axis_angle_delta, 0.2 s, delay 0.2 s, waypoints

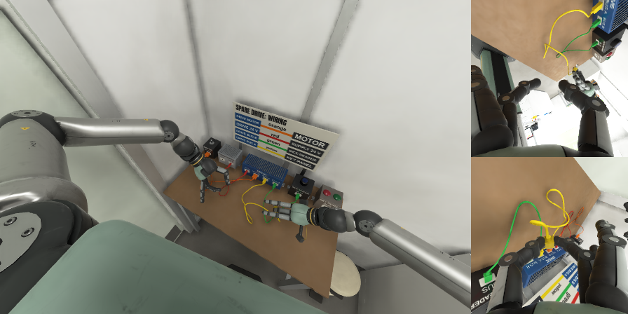R 443 -54 134, 16 70 -69, -30 70 65, 9, tips 0 -15 144, 23 79 145, 0 12 146, -23 79 145. L 429 201 225, -4 -63 -78, 63 -62 47, 29, tips 0 24 145, 23 -102 130, 0 -22 146, -23 -102 130. Base. Camera 126 27 815, 61 23 -76, 35 -94 0

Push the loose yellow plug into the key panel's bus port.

right position: 2.4 -10.0 -2.7; rotation: -0.72 -0.26 -0.64 27.8; gripper: 0.0; thumb: 0.0 2.6 -1.4; index: 0.0 0.1 0.0; middle: 0.0 -3.7 -2.3; ring: 0.0 0.0 0.0
left position: 0.2 0.3 -0.1; rotation: 0.37 0.69 0.62 0.1; gripper: 2.8; thumb: 0.0 0.0 0.0; index: 0.0 0.0 0.0; middle: 0.0 0.0 0.0
base: 0.0 0.0 0.0
